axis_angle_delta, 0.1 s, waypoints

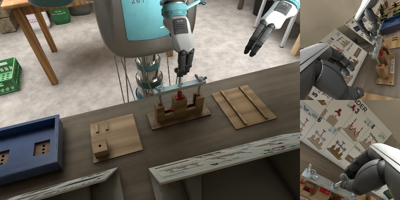R 427 14 200, 1 0 -100, 99 -15 1, 3, tips 14 36 124, 21 52 125, 5 55 126. L 403 236 209, 1 -37 -93, -66 69 -28, 40, tips 15 -19 125, 21 -75 126, 4 -74 125. Base. Camera 856 -161 565, -68 12 -72, 24 97 -6

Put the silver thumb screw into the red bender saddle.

right position: 0.0 0.0 -0.2; rotation: -0.05 0.00 -1.00 5.0; gripper: 0.7; thumb: 0.1 -0.3 0.0; index: 0.0 0.2 0.0; middle: 0.0 0.3 0.0
left position: 0.0 0.0 0.0; rotation: 0.97 -0.06 -0.25 0.2; gripper: 4.0; thumb: 0.0 0.0 0.0; index: 0.0 0.0 0.0; middle: 0.0 0.0 0.0
base: 0.1 0.1 0.0
